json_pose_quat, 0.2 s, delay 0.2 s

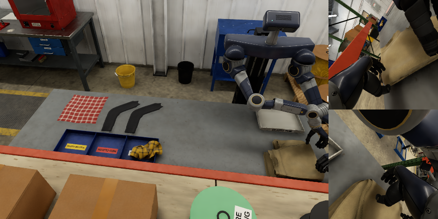R 440 308 91, 31 -14 -94, 1 99 -15, 46, tips 15 16 124, 21 77 125, 4 77 125, -13 77 121, -28 80 109. L 615 308 89, 32 -18 -93, -7 97 -22, 45, tips 15 -17 124, 21 -77 125, 4 -77 125, -12 -77 122, -28 -79 109. Base. Camera 1360 -467 1183, -71 -11 -70, -14 99 -2
{"right": {"position": [0.440, 0.308, 0.091], "rotation": [0.156, -0.007, 0.985, -0.073], "gripper": 0.046, "thumb": [0.015, 0.016, 0.124], "index": [0.021, 0.077, 0.125], "middle": [0.004, 0.077, 0.125], "ring": [-0.013, 0.077, 0.121], "little": [-0.028, 0.080, 0.109]}, "left": {"position": [0.615, 0.308, 0.089], "rotation": [0.157, -0.050, 0.981, -0.102], "gripper": 0.045, "thumb": [0.015, -0.017, 0.124], "index": [0.021, -0.077, 0.125], "middle": [0.004, -0.077, 0.125], "ring": [-0.012, -0.077, 0.122], "little": [-0.028, -0.079, 0.109]}, "base": [0.000, 0.000, 0.000]}

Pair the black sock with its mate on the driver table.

{"right": {"position": [0.432, 0.301, 0.137], "rotation": [0.152, 0.002, 0.986, -0.068], "gripper": 0.045, "ring": [-0.012, 0.078, 0.121], "little": [-0.028, 0.079, 0.109]}, "left": {"position": [0.613, 0.308, 0.132], "rotation": [0.158, -0.054, 0.981, -0.101], "gripper": 0.046, "little": [-0.027, -0.080, 0.109]}}
